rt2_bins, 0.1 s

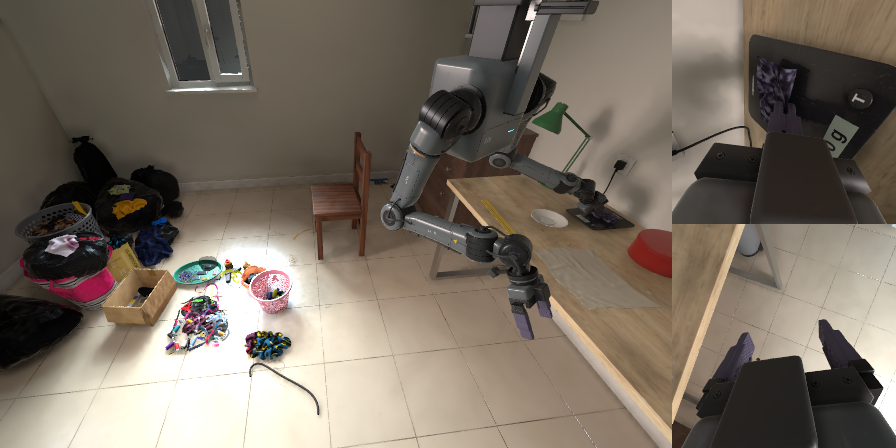R 445 -249 943, 57 0 -82, 0 -100 0, 94. L 340 689 839, 37 62 -69, -35 -60 -72, 4. Base. Camera 492 -939 1607, -64 48 -60, 60 80 0

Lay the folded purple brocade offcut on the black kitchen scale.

0 128 128 128 128 128 128 0 129 129 128 128 128 128 214 128 128 128
